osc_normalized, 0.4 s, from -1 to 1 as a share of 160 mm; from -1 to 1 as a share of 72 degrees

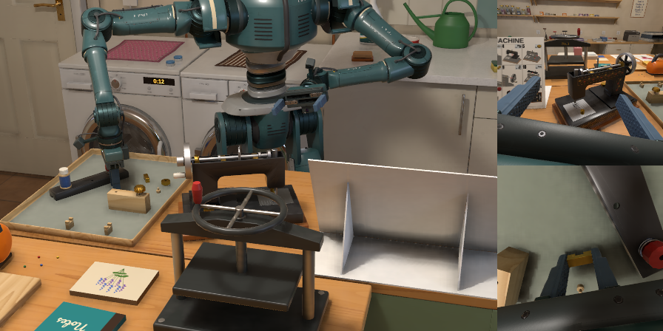R 280 -562 27, 0 0 -100, -100 -1 0, 33. L 414 -74 229, 76 -64 -6, -64 -74 -21, 110. Base. Camera 2088 -742 888, -87 27 -42, 31 95 -3

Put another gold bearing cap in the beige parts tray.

[-0.008, -0.003, -0.031, 0.000, 0.000, 0.000, 1.00, 0.000, 0.000, 0.000, 0.000, 0.000, 0.000, -0.99, 0.000, 0.000, 0.000]
